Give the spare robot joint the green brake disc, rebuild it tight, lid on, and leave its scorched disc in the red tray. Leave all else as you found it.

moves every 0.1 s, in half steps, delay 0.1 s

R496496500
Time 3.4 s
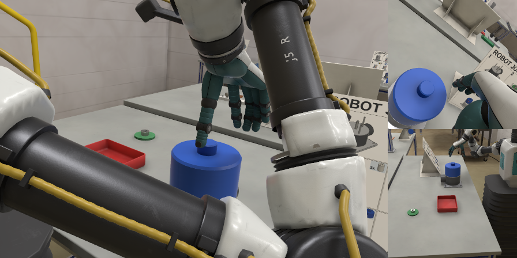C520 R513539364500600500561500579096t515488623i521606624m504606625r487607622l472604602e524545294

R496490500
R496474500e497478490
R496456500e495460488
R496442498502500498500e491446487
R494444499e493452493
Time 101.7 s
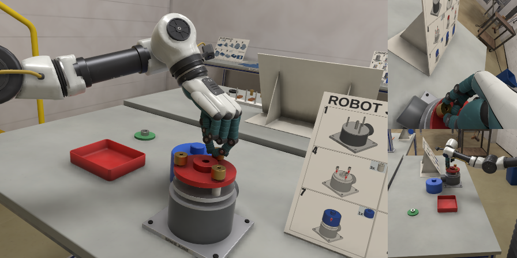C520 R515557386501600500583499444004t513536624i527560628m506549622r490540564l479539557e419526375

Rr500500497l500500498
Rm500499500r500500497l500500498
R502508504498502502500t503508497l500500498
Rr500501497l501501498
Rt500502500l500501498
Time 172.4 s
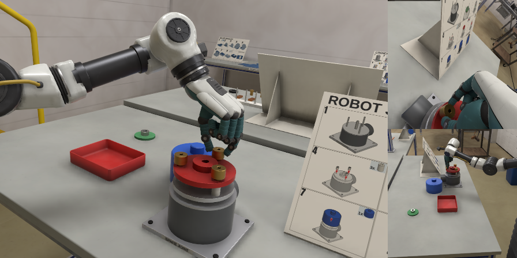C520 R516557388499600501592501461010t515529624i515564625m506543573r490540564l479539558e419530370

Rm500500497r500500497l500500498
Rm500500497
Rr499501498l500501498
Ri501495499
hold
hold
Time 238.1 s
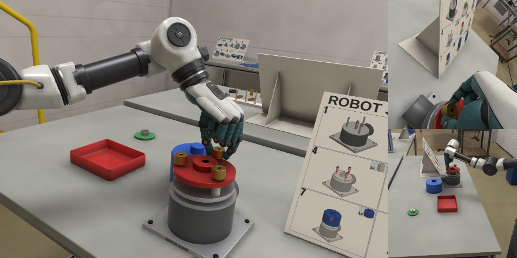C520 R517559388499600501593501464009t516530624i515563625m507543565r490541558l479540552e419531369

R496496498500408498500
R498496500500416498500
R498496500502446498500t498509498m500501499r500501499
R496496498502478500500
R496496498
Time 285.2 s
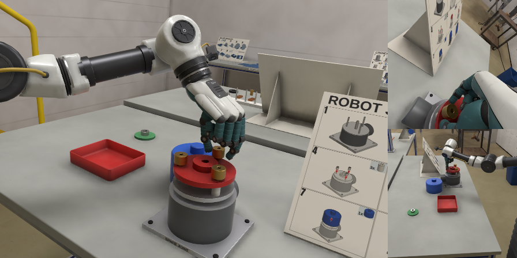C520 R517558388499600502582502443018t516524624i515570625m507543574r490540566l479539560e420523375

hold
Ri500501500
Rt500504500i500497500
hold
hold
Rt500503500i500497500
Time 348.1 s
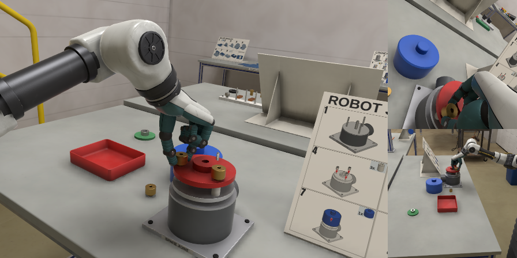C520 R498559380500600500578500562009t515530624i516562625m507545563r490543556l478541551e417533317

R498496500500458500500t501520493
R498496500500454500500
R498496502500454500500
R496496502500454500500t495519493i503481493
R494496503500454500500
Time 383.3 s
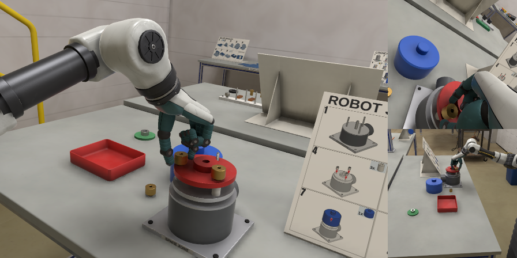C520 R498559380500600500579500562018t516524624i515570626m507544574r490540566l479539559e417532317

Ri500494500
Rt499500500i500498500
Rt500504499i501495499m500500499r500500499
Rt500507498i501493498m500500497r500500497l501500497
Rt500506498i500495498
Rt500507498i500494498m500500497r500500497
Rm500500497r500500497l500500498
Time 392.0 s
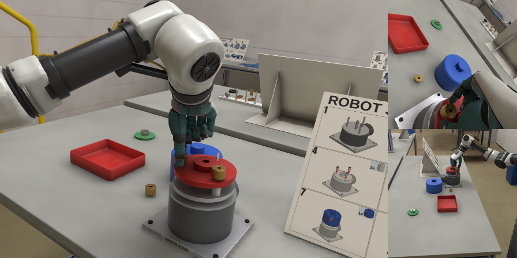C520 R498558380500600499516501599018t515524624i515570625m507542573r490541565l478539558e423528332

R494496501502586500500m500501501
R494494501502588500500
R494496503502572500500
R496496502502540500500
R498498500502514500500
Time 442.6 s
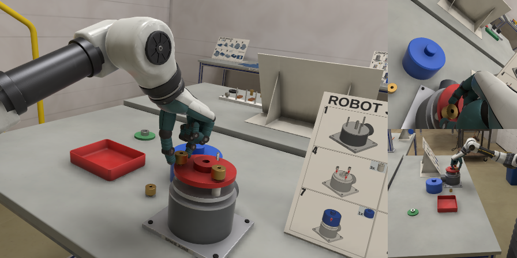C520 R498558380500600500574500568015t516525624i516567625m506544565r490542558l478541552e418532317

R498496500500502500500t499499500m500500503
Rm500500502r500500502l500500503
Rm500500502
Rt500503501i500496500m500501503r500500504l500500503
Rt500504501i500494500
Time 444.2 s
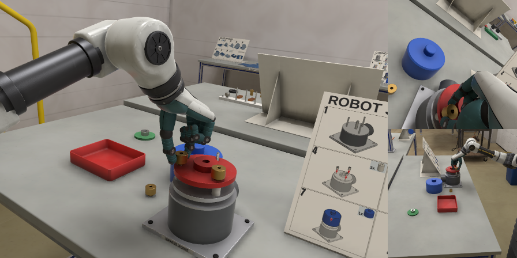C520 R498558380500600500566500575010t516528624i516562625m507544568r491541561l479540555e418531318

R500496500500414500500t499513496i502489496m500500497r500501497l500501498
R496496502500426500500i502487496m500500497l500501498
R496496500500438500500t498513496i502488496m500501498r500501498
R496496498500444498500m500501498r500501499l500501499
R494496501500454500500t497513496l500501499
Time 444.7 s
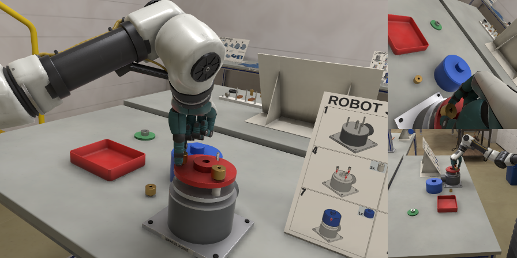C520 R498558380500600500507500600009t518529624i515562625m507544564r490541557l478541552e424527337

R494496501498474500500
Rr499501499
hold
hold
Rt498507498i501493498
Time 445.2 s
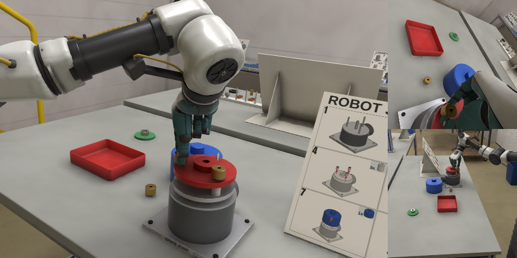C520 R497558380500600500486500599009t517529624i516562625m507545562r490543556l478542551e427519347

Rt500501500i500499500
Rt500498500i500502500r501500500
Rt500496500i500504500
R494496501i500504500
hold
Rt499499500i500503500m500499505r499499502l500499501
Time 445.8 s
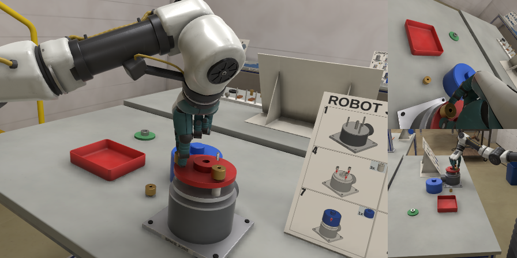C520 R498558380500600499486501599016t517525624i515567625m507545562r491543556l478542551e427519347

Rt499499500m500499506r500498506l501498505
Rt498499500i500502500m500500506r500498506l500498504
Rm499500506r500499503l501498506
R496496498500508500500m499500505r500500502
R496496498500528498500m500500502r500500502l500500504
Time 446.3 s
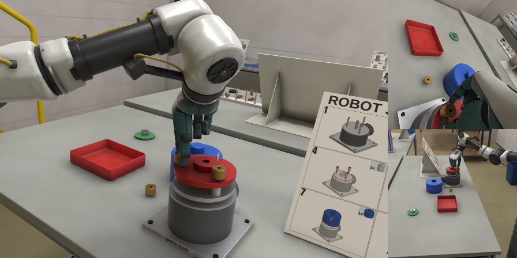C520 R498558380500600499486501599018t516524624i515569625m506544571r490540562l479539557e427519347

R496496496500544498500m500500502l500500502
R492496497502550500500m500500502r500500502
R494494499502556500500r500500502
R494496501502570500500
R494496501500582500500
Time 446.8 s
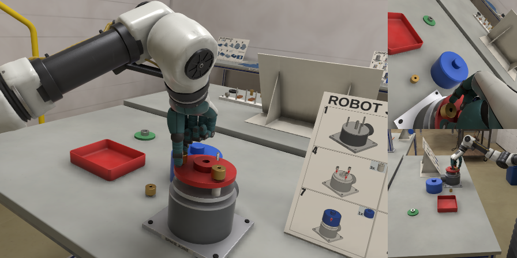C520 R498558380500600499526501597018t515524624i516570625m506544574r490540565l479539560e423529331

R494494501502586500500r500500501
R496494502502586500500
R496494502504562500500
R496498502502530500500
hold
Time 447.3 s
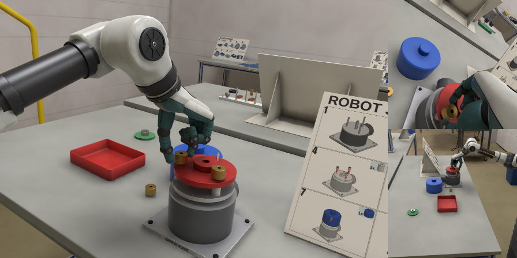C520 R498558380500600500578500562018t515524624i516570625m506544574r490540566l479539560e417532317

hold
hold
Rt500504500i500497500
hold
Ri500497500
Rt499503500i499497500
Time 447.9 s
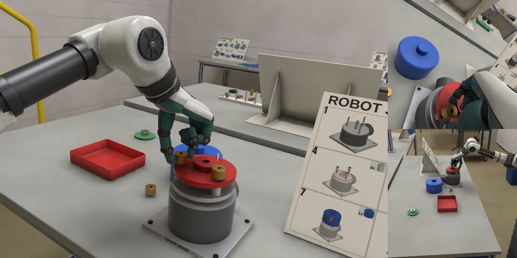C520 R498558380500600500578500562014t516527624i516568625m506544574r490540566l479539560e417532317

Rt499503500i499497500
Rt500499500i500496500
Rt500503499i500498499r500500499
R498496500t501508498i501493498m500500498r500500497l500501498
Rt501514496i502489496m500500497l501500497
Rm500500497r500500497l501500497
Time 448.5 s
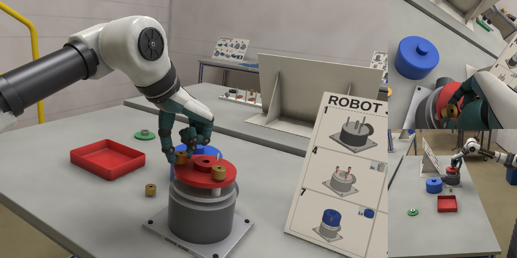C520 R498558380500600500578500562010t515529624i515564625m506544573r490540564l479539558e417532317

Rt501513497i502489497m500500497r500500497l501500498
Rm500500497l500500498
Rm500500497r500500497l500500498
Rm500500497l500500498
R498496500500488500500m500500497r499500497l500501498
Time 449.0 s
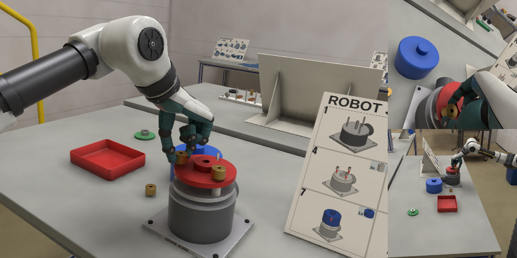C520 R498558380500600500578500562009t515529624i516563625m506544568r491540560l479539555e417532317

R498496500500458500500
R498496500500428500500t501513496i501489497m500500497r500501498l500501498
R498496500500414500500
R498496502500412500500
R496496502500420500500m500501498r499501499l500501499
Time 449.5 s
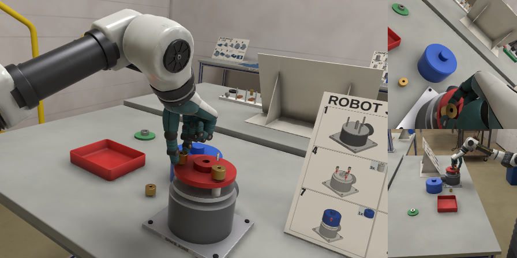C520 R497558380500600500541500591009t517530624i516563625m506544564r490541557l479541552e420530321

R496498502500434500500
R496498502500444500500
R496498502500448500500t497513497r500502499
R494496505498464500500
hold
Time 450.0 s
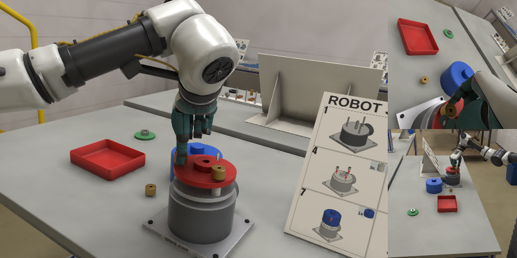C520 R497558380500600501489499599009t518530624i516563625m506545562r490543556l478542551e426523343

R494498503498496498500
hold
hold
R494496501
Rt496514495
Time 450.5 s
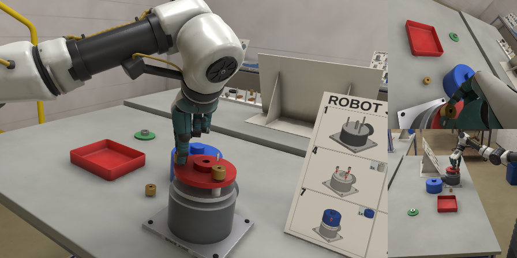C520 R497558380501600500485500599010t517529625i516562625m506545562r490543556l478542551e427520347

hold
hold
Rt498509498i501494498
Rt500502500i500499500
Rt501499500i500502500
Rt501497500i500504500
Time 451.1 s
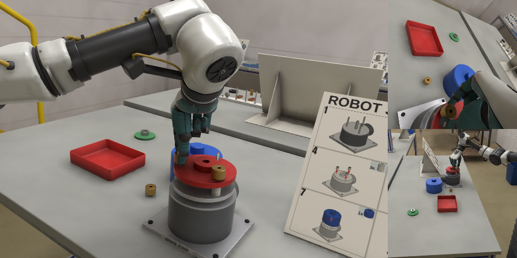C520 R497558380501600500485500599011t516528624i516562625m506545562r490543556l478542551e427520346

Rt500496500i500505500
Ri500503500
R494496499500500500500
Ri500501500m500499504r500499502l500499502
Rt499500500i500502501m500499506r500498506l500499503
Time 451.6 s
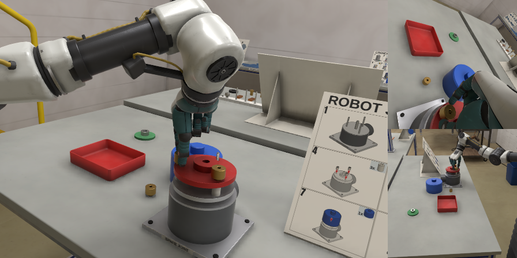C520 R497558380501600500485500599018t517524625i516567625m506545562r490543556l478542551e427520347

Rr500499504l501497504
R496496496500506500500i499502501m500500506r500497504l501499505
R496496496500524500500t499500500i499501500m500500506r500498504
R494496497500542500500l500500503
R492496499500550500500
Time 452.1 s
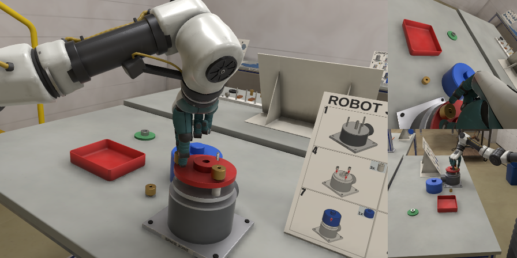C520 R498558380500600500492500600019t516523625i515570626m506544571r490540562l479539557e426522344

R494494501502556500500m500500501r500500502l500500502
R496496500502568500500m500500501
R496496500500580500500r500501501
R494496503500586500500r500501501
R494496503502586500500
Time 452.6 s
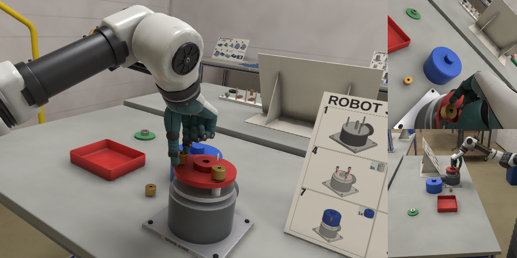C520 R497558380500600499544501590019t515523625i515570626m506544574r490540566l478539560e420530323

R496496502504568500500
R498496500502534500500
R498496500500510500500
R498498500
hold
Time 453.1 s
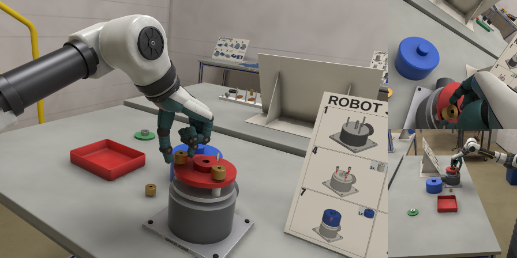C520 R498558380500600500579500562019t515523625i515570626m506544574r490540566l479539560e417532317

Rt499506500i500494500
hold
Rt500506500i500494500
Rt501503499i501497499
Rt501507498i501493498m500500498r500500498l500500498
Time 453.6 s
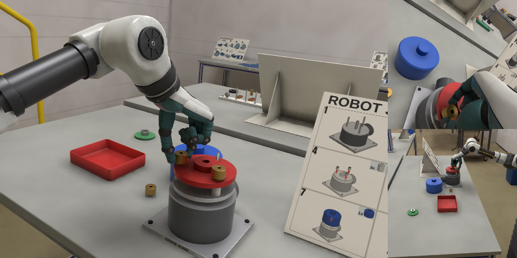C520 R498558380500600500579500562012t515527625i515565626m507544574r490540566l479539560e417533318

Rt501510497i502491497m500500497r500500497l501500497
Rt500507498i500494498m500500497
Rt500508498i500494498m500500497r500500497l501501497
R496494500500492500500m500500497r500500497
R498496498500464500500t500509498i501493498m500500497l500500498
R498496498500434500500m500500497r500500497l500500498
R500496498500416500500t500510498i501492498m500500497l500500498
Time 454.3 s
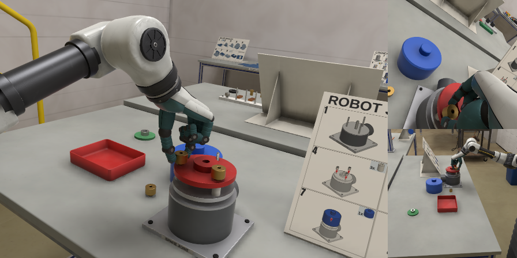C520 R497558380500600500573501569010t515529624i515563625m507544569r490540561l479540555e418532318

R500496498500412500500t499511497i501491497m500500497r500501497l500501498
R498496500500418498500t499512497i502489497m500500497l500501498
R498496500500430498500t497514496i502488496m500500497r500501498l500501498
R496496500500440500500i502487496m500501498r500501498
R496496500500444500500
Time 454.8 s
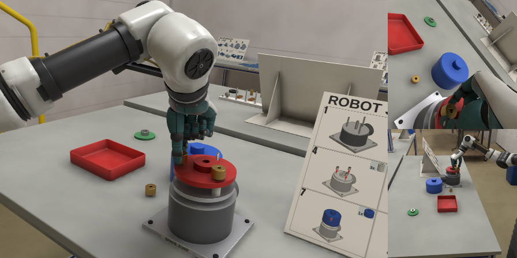C520 R497558380501600499514500599009t517530624i516563625m507544564r490541558l479541552e423528333

R494496503500458500500r499501499
hold
hold
hold
Rt498509498i501492498
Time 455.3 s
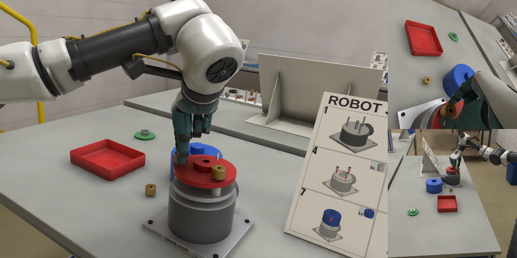C520 R497558380500600500486500599009t517530624i515562625m507545563r490542556l478541551e427520346

Rt499502500i500498500
Rt500498500i500501500
Rt500497500i500504500
Rt500496500i500504500
hold
hold
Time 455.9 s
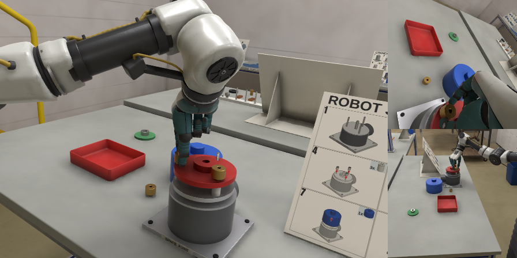C520 R497558380500600500486500599016t517525625i515566625m507545563r490542556l478541551e427520347

Rt499499500i500502500m500499504r500498503l500499503
Ri500502500m500500506r500498506
Ri500502500m500500506r500500505l501497504
Rm499500506r500500503l501499504
Rt499500499i500501500m499499505r500500502l501499504
R494496499500506500500r500500502
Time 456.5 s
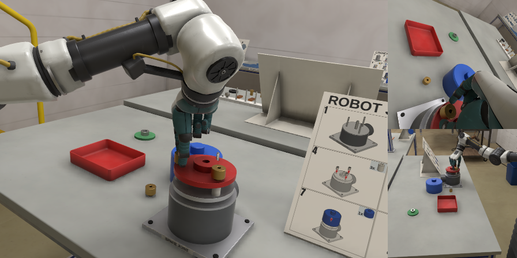C520 R497558380500600500486500599018t516524625i515569625m507544570r490541562l479539556e427520346

R496496498500524500500t499500500m500500502r500500502l500500502
R496496498500542500500r500500502
R494496499500552500500m500500501r500500502l500500501
R494496499502560500500
R496496498502572500500
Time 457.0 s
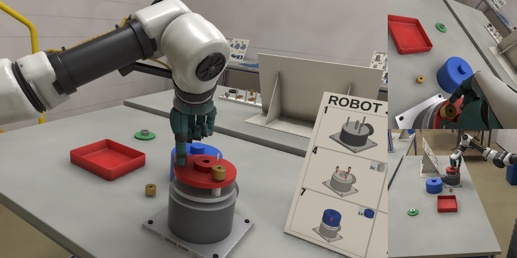C520 R498558380500600499510501600018t515524624i515570625m506544573r490540565l479539559e424527336

R496496500500582500500
R494496503502586500500
R494496505502586500500
R496496502502562500500
R498496502502530500500
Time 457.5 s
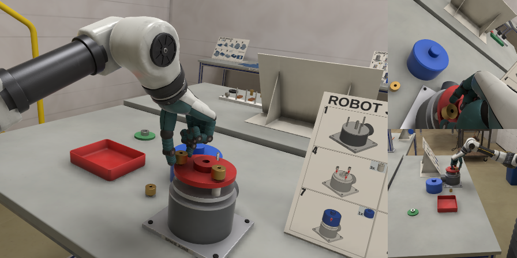C520 R498558380500600499570500572018t515524625i515570625m506543574r490540566l479539559e418531318

hold
hold
hold
Rt500505500i500496500
hold
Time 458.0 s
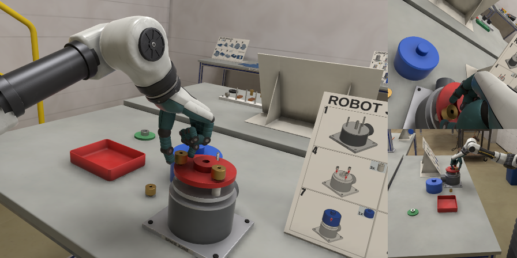C520 R498558380500600500579500562018t515524625i515570625m506543574r490540566l479539559e417533318

Rt500505500i500496500
Rt500500499i500496500
Rt500502499i499500500
Rt500506498i500496499m500500499
Rt501512498i501492498m500500497r500500497l500500498
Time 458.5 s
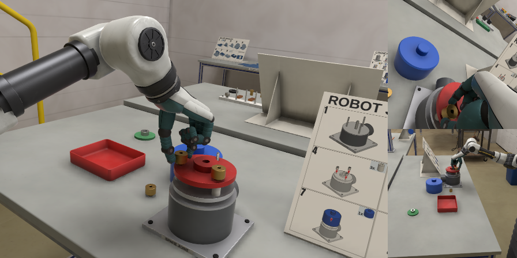C520 R498558380500600500579500562013t515527624i515566625m506543574r490540566l479539559e417532317

Rt501515496i502488496l501500497
Rm500500497r500500497
Rt501515496i501489497m500500497r500500497l501501497
Ri501490497m500500497
Rm500500497r500500497l500500498
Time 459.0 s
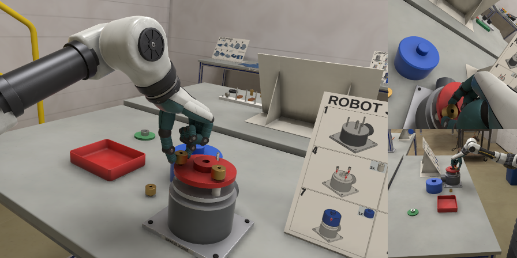C520 R498558380500600500579500562009t515529624i516563624m506543569r490540561l479540556e417532317

Rm500500497r500501497l500500498
hold
R498496500500488500500m500500497r500501497l500501498
R498496500498456500500
R498498500498428500500
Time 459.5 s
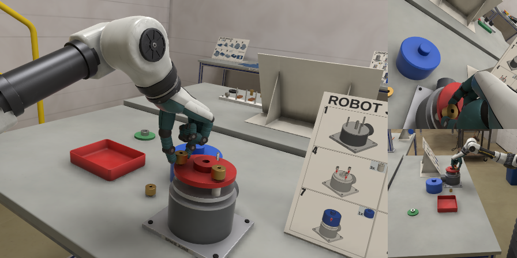C520 R497558380500600500575500566009t516529624i515563624m506543565r490541557l479540553e417532317

R500498500500416500500m500501498r500501499l500501499
R500498502502412500500
R498498502502420500500
R496496504500432500500t497513496m500501500r500501499
R496496502500442498500
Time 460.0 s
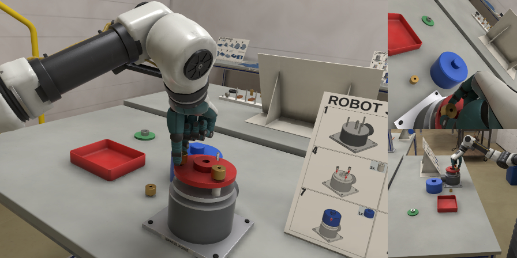C520 R497558380500600500516500599009t518530624i515563624m506544563r490542556l478541551e423529331

R496496502500448498500
R494496503500464500500
hold
R494496503498496500500
hold
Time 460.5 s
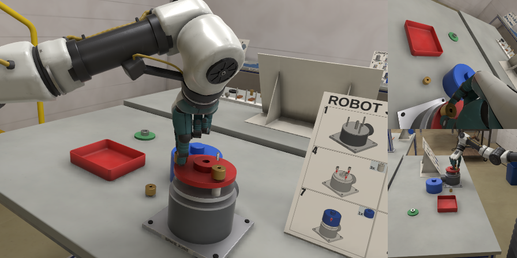C520 R497558380500600500486500599009t518530624i515563624m506545563r490543556l478541551e427520346

Rt496514496
hold
Rt498508498i501494498
Rt500501500i500499500
Rt501498500i500502500
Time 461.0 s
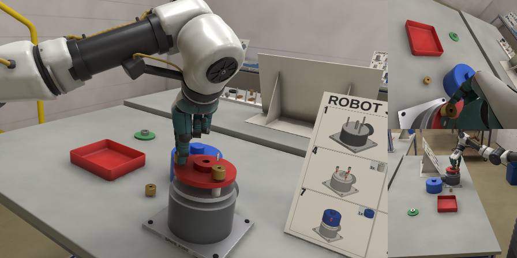C520 R497558380500600500486501599010t517529624i515563624m506545563r490543556l478541551e427520347

Rt501496500i500504500
hold
Ri500502500
hold
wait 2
Rt499499500m500499503r500499502l500499502
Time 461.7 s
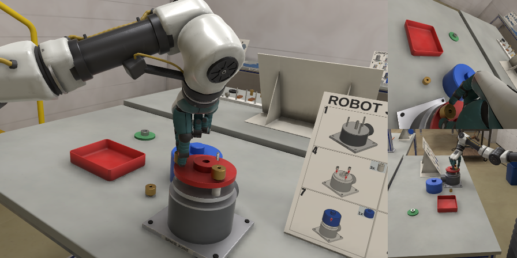C520 R497558380500600499486501599016t518525624i515567624m506545563r490543556l478541551e427520347

R494498499500510500500t498499500i500502501m500499507r500497503l500499504
R496498498500528500500m500498507r500498506l500499503
R494498497500544498500t498499500i499502501m500499506r500499504l501499505
R494496499502550500500i500501500m500500505l501499504
R494496499502558500500i500501500m500500502r500500502l501499504
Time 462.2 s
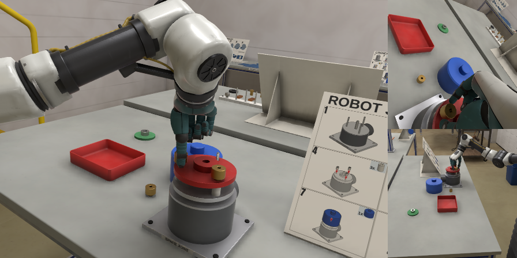C520 R498558380501600499507501600017t516524624i515569625m506543571r490540561l478540556e425526339

R496496500502572500500m500500502r500500502l500500502
R494496501500584500500r500500502
R494496503502588500500m500500502r500500502l500500501
R496496502502584500500r500500502
R496496502502558500500m500501501r500500502
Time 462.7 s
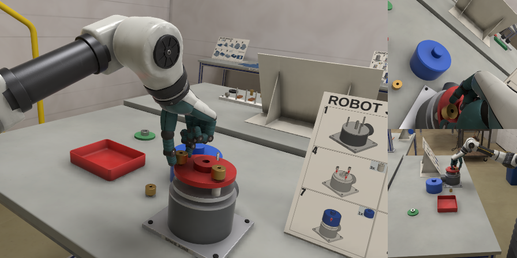C520 R497558380500600499566500575018t515524624i515570625m506543574r490540564l479539559e419531319

R496496502502526500500
R498496500
hold
hold
Rt500505500i500495500
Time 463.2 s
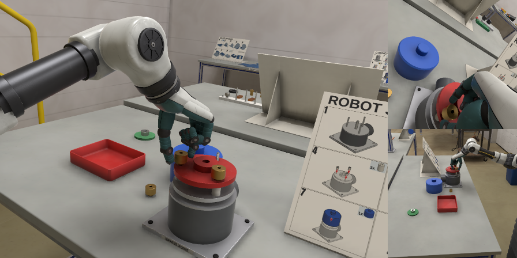C520 R498558380500600500579500562018t515524624i515570625m507544574r490540566l479539560e417533317

hold
Rt500505500i500495500
Rt500501500i500499500
Rt500505499i500496499m500500499r500500499l500500499
Rt501510497i501491497m500500497r500500497l500500497
Rt501514496i502488496l501500497
